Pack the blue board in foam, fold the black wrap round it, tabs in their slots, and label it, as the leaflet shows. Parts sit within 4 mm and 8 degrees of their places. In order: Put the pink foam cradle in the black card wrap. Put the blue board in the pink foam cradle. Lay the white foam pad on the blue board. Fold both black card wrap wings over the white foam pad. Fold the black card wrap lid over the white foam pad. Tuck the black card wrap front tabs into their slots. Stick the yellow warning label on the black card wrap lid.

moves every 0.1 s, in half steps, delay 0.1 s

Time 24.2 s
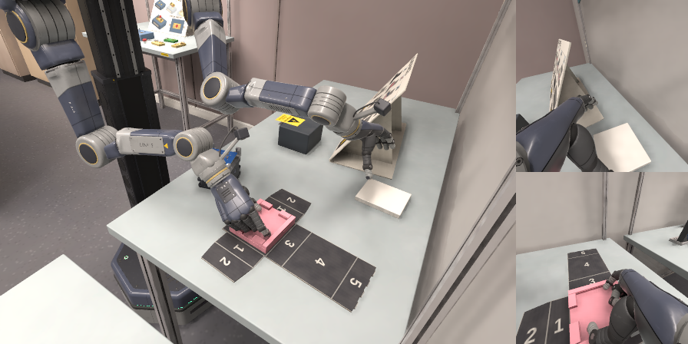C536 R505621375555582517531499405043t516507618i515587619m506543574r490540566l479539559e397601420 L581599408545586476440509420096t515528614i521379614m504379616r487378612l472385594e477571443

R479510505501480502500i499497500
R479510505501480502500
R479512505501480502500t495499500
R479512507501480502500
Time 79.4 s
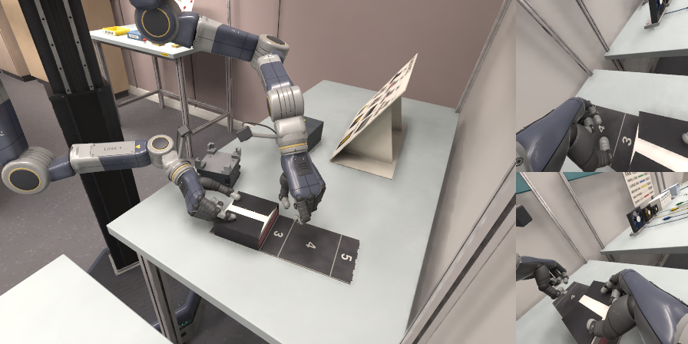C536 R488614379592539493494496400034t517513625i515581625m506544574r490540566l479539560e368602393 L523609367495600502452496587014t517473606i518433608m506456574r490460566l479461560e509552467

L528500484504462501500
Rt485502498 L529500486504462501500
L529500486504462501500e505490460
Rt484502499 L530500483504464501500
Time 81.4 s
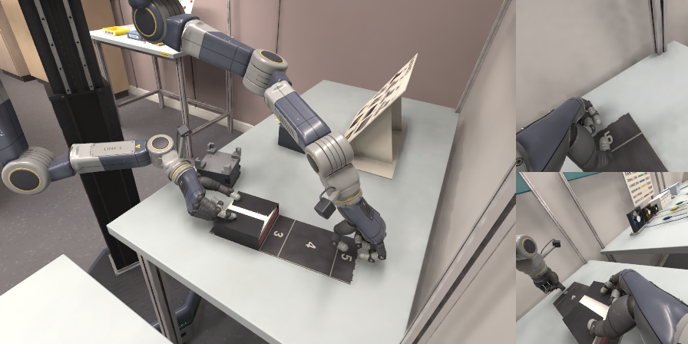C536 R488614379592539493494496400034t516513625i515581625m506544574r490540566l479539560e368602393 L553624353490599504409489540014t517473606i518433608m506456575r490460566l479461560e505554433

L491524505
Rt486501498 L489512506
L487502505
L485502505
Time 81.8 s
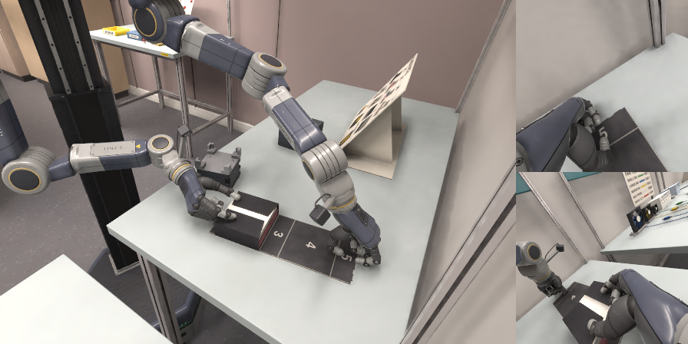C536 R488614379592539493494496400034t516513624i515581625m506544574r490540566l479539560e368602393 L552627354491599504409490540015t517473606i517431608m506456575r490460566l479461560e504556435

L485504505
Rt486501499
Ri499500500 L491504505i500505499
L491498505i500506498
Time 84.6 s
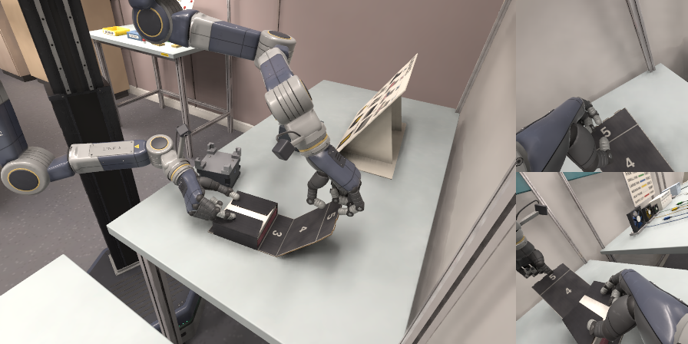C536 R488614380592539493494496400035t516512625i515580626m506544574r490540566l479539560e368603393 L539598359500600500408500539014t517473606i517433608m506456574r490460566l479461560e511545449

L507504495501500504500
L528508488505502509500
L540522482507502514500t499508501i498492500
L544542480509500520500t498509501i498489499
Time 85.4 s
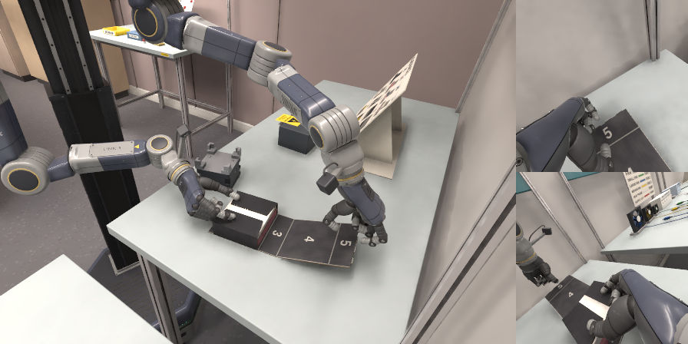C536 R488614379592539493494496400035t517512625i515581625m506544574r490540566l479539560e368603393 L550615355482598508410480539028t515483607i516423607m506456575r490460566l479461560e506550435

L482536509
Ri500500501 L470504513
L467472514
L469452513499500498500
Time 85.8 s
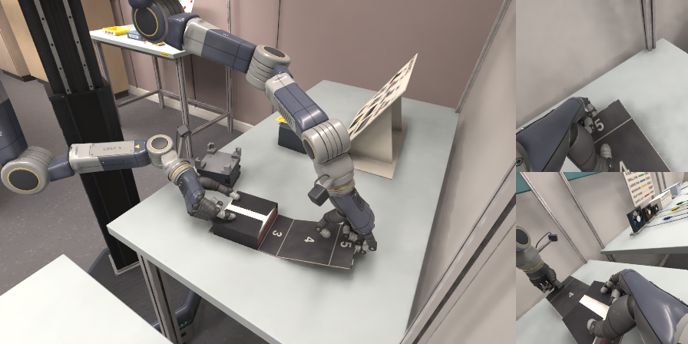C536 R488614379592539493494496400034t517513624i515581625m506544574r490540566l479539560e368602393 L545616357482598508410480539031t516484607i516419608m506456575r490460566l479461560e507551439

L465442514499500498500
Ri499500500 L457440517498500494500i501506499m500501499e514476535
L448444520498500494500
L442448522498500494500i501508498
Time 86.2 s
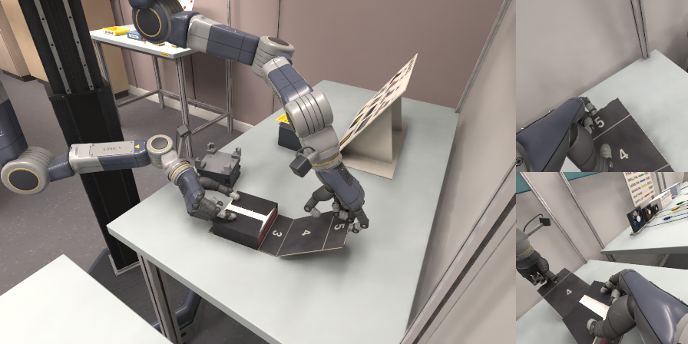C536 R488614379592539493494496400034t517513624i515581626m506544574r490540566l479539560e368603393 L537603360487599506409485539031t516484607i516418609m506457574r490460566l479461560e510547447

L438456524498500494500i501509498
L437466524498500494500i501510497m501499500
L439474526499500496500i501511497e504492522
L443484524499500496500i501512496e503492520
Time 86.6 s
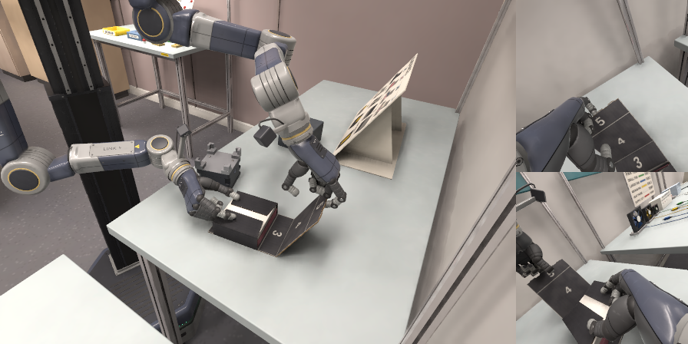C536 R488614380592539493494496400034t517513624i515581626m506544574r490540566l479539560e368603393 L525594365493600503408492539031t516484607i515418609m507458572r490460566l479461560e512544453

L454492520499500496500
Rt489502499 L465498514497500499500i502513496
L478502510i502511496m499497504
Ri499500499 L489506504501500502500i501507497m499498503
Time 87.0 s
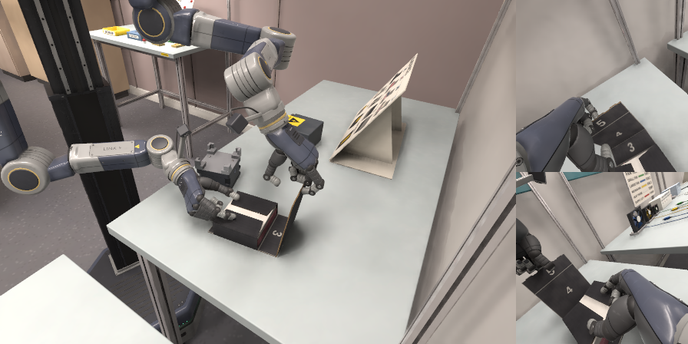C536 R488614380592539493494496400034t517513624i515581626m506544574r490540566l479539560e368603393 L518592368496600501408496539027t516484607i517426607m507457572r490460566l479461560e512544456

Lm499498504
L496506499i500504498
Ri499499500 Lt501494499i500501500m500499503
Rt489501499 Li500500501m500500502
Li500500501
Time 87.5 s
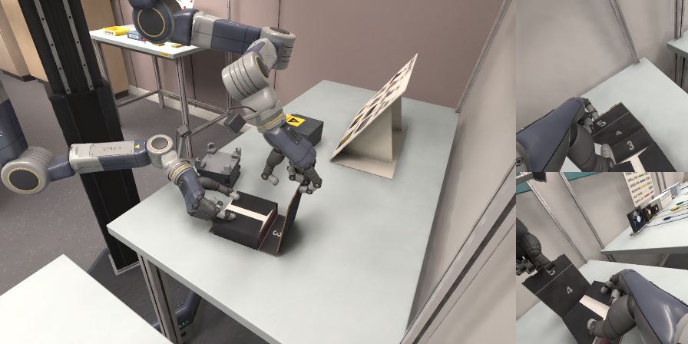C536 R488614379592539493494496400034t517513624i515581625m506544574r490540566l479539560e368603393 L518592369496600502408496539026t516483607i516426607m506457573r490460566l479461560e512544456

Lt501497500
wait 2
Lt499503500i500502500m500500501l500500499
Lt500500499i501505498m500500499r500500498l500500498
Ri500500501 Lt500497499i501507498m500500497r500500497l500500497
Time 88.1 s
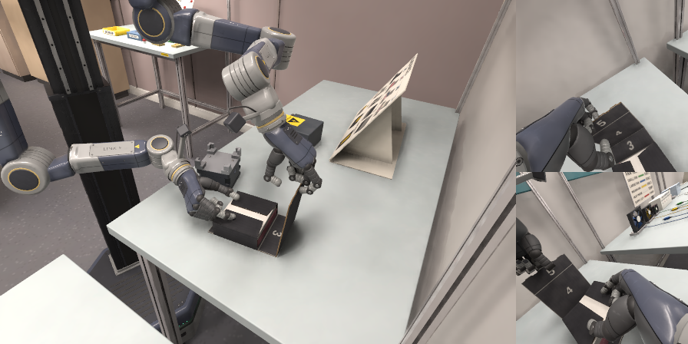C536 R488614379592539493494496400034t517512624i515580625m506544574r490540566l479539560e368603393 L518592368496600501408496539022t516478606i516425608m507457573r490460566l479461559e512544456

Lt500495499i501508498m500500497r500500497l501500497
Lt500494499i501508498m500500497r500500497
Lt501495499i501507498m500500497r500500497l501499498
Lt501496499i501506499m500500497r500500497l500500498
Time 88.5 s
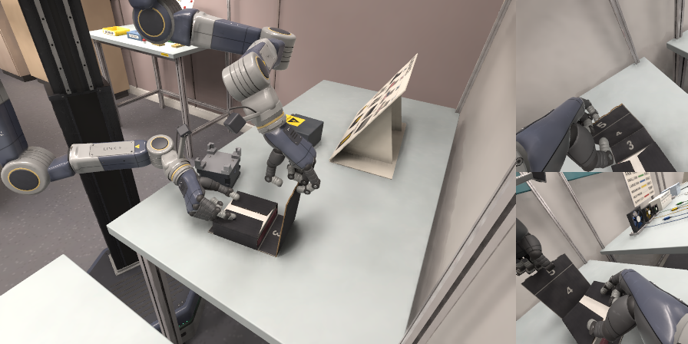C536 R488614379592539493494496400034t517512624i515580626m506544574r490540566l479539560e368603393 L518593369496600502408495539013t517472605i517432606m507457568r490460562l479461556e512544456

Ri500501499 Lt501496499i501505499m500500497r500500497l500500498
Lt500496500i500504500m500499498r500500497l500500498
Lt500496500i500504500r500499497l500499498
Lt500496500i500504500m500499499l500499498
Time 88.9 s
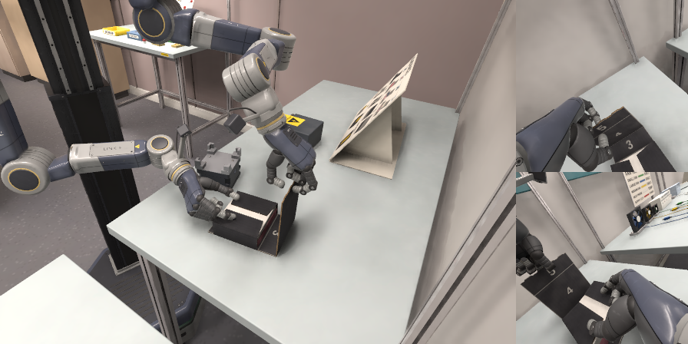C536 R488614379592539493494496400035t517512624i515581625m506544574r490540566l479539560e368603393 L518593368495600502408495539005t518467604i518438605m507457564r490460559l479460553e512545456

Rt489502499 Lt501496499i501505499m500499499
Lt501496499i501505500m500499499r500499499l500499499
Lt501496499i501504500l500499499
Lt500496499i500504500r499499499l500499499
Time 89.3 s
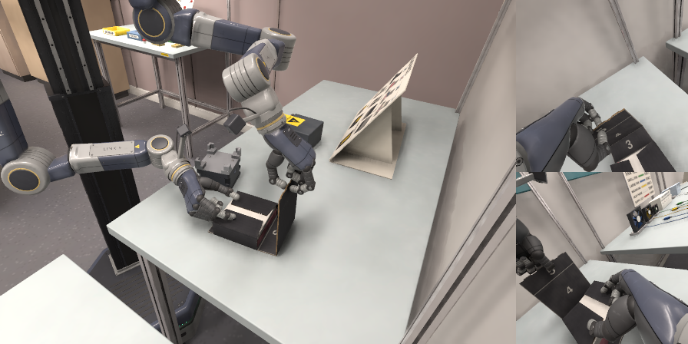C536 R488614379592539493494496400035t517512624i515581625m506544574r490540566l479539560e368603393 L518593368495600502408495539000t518463604i519443605m507455563r490459557l478459552e512545456

Lt500496499i500504499r499499499
Ri499500501 Lt500496499r500499499
Lt500496499i501504499r500499499
L494494502499500498500t500495498i501505498
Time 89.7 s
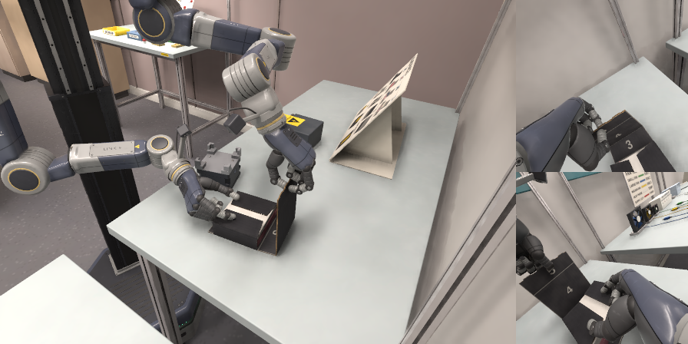C536 R488614379592539493494496400035t517513624i515581625m506544574r490540566l479539560e368603393 L518593368495600502408495539000t518460604i519445606m507455563r490458556l478458551e512545456

L485482505498500494500
L476472511497500491500i501506497
L470470513495500487500
Ri499500499 L465474514493500487500t501495498e502488506
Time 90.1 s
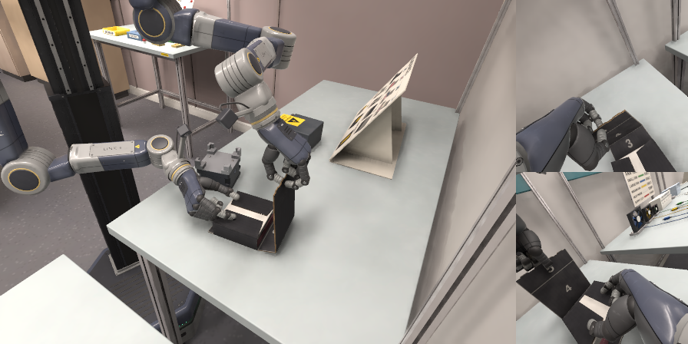C536 R488614379592539493494496400034t517513624i515581626m506544574r490540566l479539560e368603393 L515589370500600500408500539000t518460604i519445607m507455563r490457556l478458551e512543456

Rt489502500 L459480516493500487500e503486501
L457484517495500487500i501506497e501496497
L455488518495500487500e500502494
L453496518495500485500e501502491
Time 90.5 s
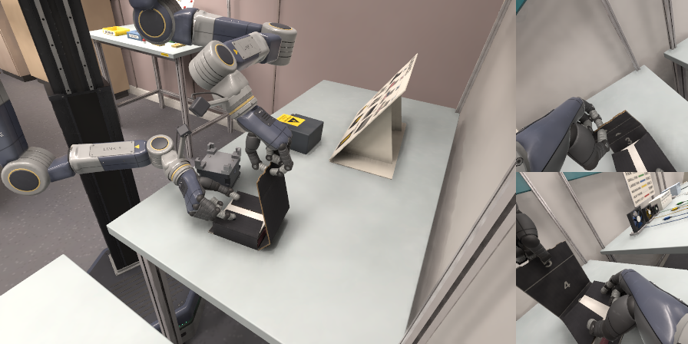C536 R488614379592539493494496400034t517513625i515581625m506544574r490540566l479539560e368603393 L508586373509599496409510539000t518460605i519445607m507455563r490457556l478458551e512542457

Ri501500500 L453504518495500485500t500493496i501507496e498508484
Ri501500500 L461506516495500487500e498508484
Rt488502498 L470504513497500491500e499504485
Ri499500500 L481502507
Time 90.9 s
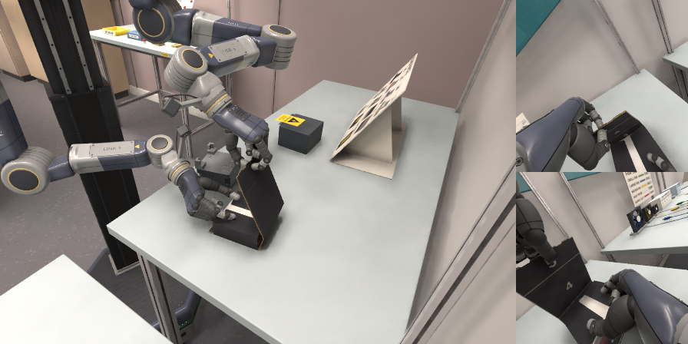C536 R488614379592539493494496400034t517513625i516581625m506544574r490540566l479539560e368603393 L498586377521597491411523539000t518460606i519445607m507455563r490457556l478458551e512543453

L491500503499500498500
hold
hold
L511482496503500509500t501495497i501506497
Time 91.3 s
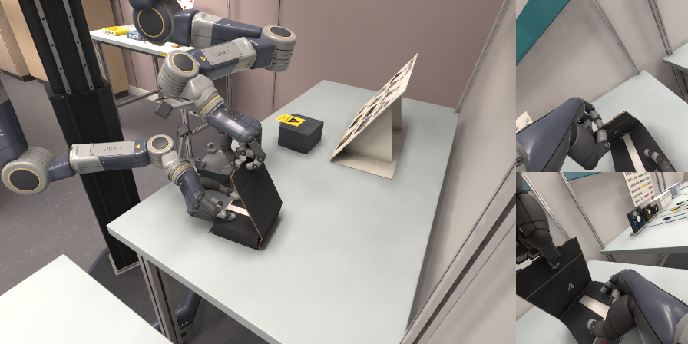C536 R488614379592539493494496400034t517513624i515581625m506544574r490540566l479539560e368603393 L497587377523597490411525538000t518460606i519445608m507455563r490457556l478458551e512544453

Rt488501499 L526464489508500516500t500498499i500502499
L544456480510500522500t500501500i500499500
L563458474512500528500e504474511
L575468467513500530500t500504500i500496500m500500502r500501501l500501501e504478505
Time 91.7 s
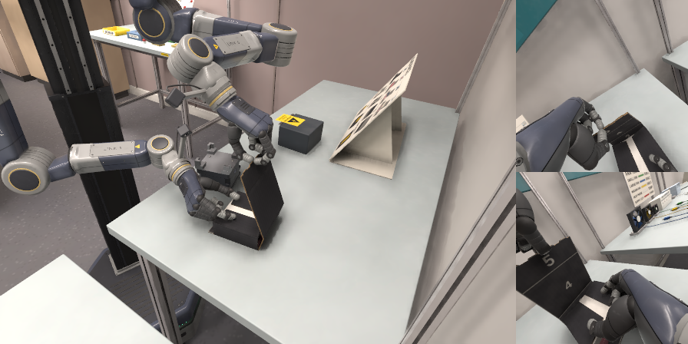C536 R488614379592539493494496400034t517513624i515581625m506544574r490540566l479539560e368603393 L504580374510599496409510539000t518460606i519445607m507455563r490457556l478458551e512539456

L584482462511500530500t500505500i500496500m500501506r500501502e502482487
L590496460511500530500i499497500r500502506l501502505
L594506459513500530500t500503501m500500506r500501504l501501504
L589520462513500530500m499500506
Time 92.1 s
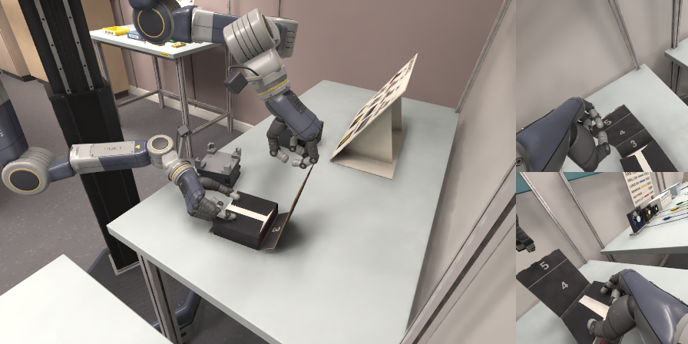C536 R488614379592539493494496400034t517513624i515581625m506544574r490540566l479539560e368603393 L522577367486599506409485539001t518465606i518441608m507456568r490459560l478460554e512537450

L579532466512500528500m500500502r500499504l500501504
Ri500500501 L555558476511500526500m500500502e487510439
L530588487510500522500m500500502l501501503e485524452
L513604495509500520500r500500502
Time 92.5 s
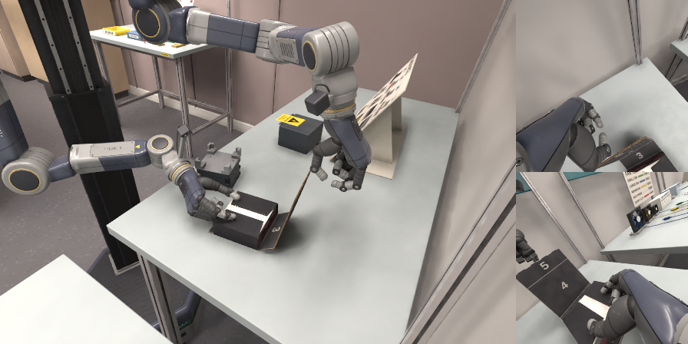C536 R488614379592539493494496400034t517513624i515580625m506544574r490540566l479539560e368603393 L536584361467593514414464537002t518466606i518440608m507456572r490459564l478461558e511537439

Ri499501500 L504606499509500520500r500501501
L491598503508500516500r500501501
L474586509507500513500r500501501
Ri499501499 L461570516505500509500
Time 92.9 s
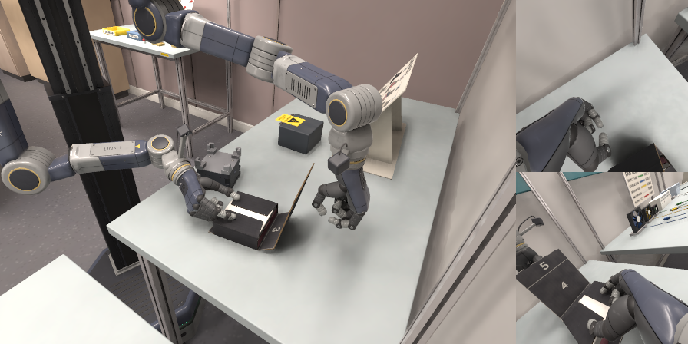C536 R488614379592539493494496400034t517513624i515581626m506544574r490540566l479539560e368602393 L536608361452585521422447534002t518466607i518440608m506457574r490459566l479462559e506548431

L454556520502500506500e500532525
L462540518501500504500
L474524511
Rt488500500 L487512505501500502500
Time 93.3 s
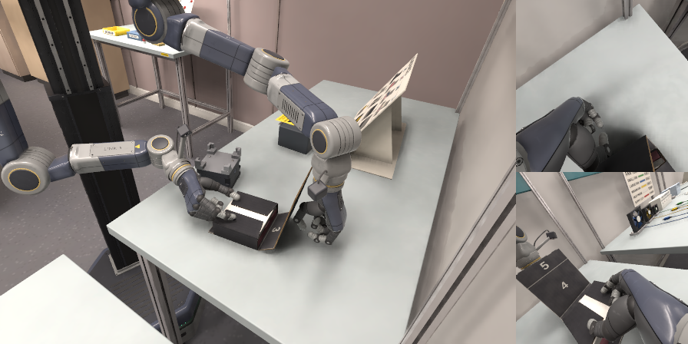C536 R488614379592539493494496400034t517513624i515582625m506544574r490540566l479539560e368602393 L527619364448582522425443533002t518466607i518440608m506457574r490460566l479462559e505554435

L494504502
Ri500499500
hold
hold
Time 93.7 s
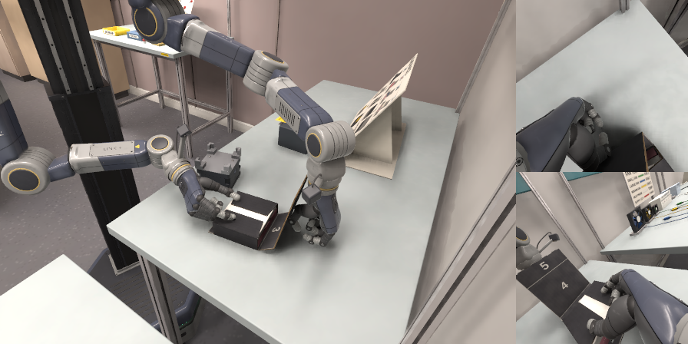C536 R488614379592539493494496400034t517513625i515581625m506544574r490540566l479539560e368602393 L526620365447582523425443533002t518466607i518440608m506457574r490460566l479462559e505555436

Rt488500498
L494498502
L480498509500498500500
L467498514
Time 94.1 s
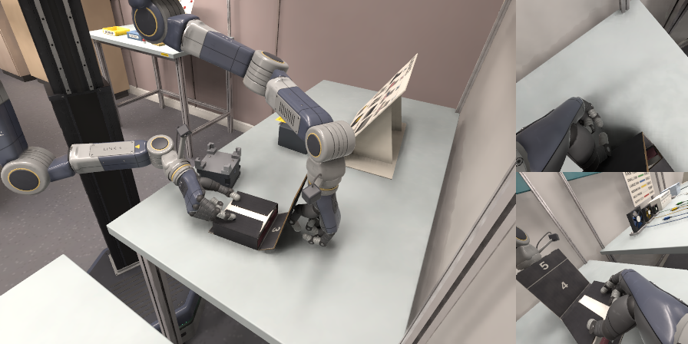C536 R488614379592539493494496400034t517513624i515581625m506544574r490540566l479539560e368602393 L526620365447582522425443533002t518466607i518440608m506457574r490460566l479462559e506555437

L463494515502498499500
L463488515
L465486514
L465486514t499500500
